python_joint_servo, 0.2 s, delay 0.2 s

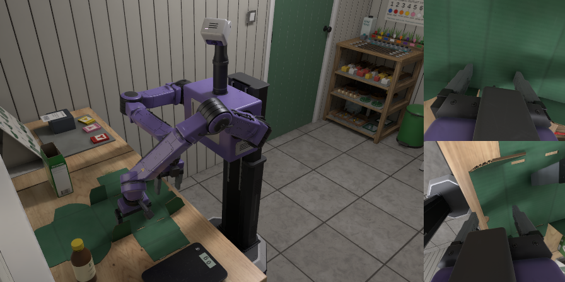R joints 96 0 86 95 -60 -106 43, 395 111 55, 17 -2 -99, 98 -7 17, 78. L joints 130 10 17 85 9 -55 -72, 564 148 18, -1 -26 -97, -100 6 0, 93. Torso joints 706. Base. Camera 903 1035 904, -53 -67 -52, -79 61 1
right.servo_j([1.679, 0.008, 1.507, 1.665, -1.044, -1.858, 0.746])
right.gripper.move(0.078)
left.servo_j([2.268, 0.168, 0.291, 1.483, 0.164, -0.957, -1.248])
left.gripper.move(0.093)
torso.move(0.706)
base.move(0.000, 0.000, 0.000)

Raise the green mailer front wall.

right.servo_j([1.664, -0.013, 1.490, 1.650, -1.080, -1.832, 0.745])
right.gripper.move(0.080)
left.servo_j([2.255, 0.170, 0.291, 1.485, 0.158, -0.942, -1.261])
left.gripper.move(0.094)
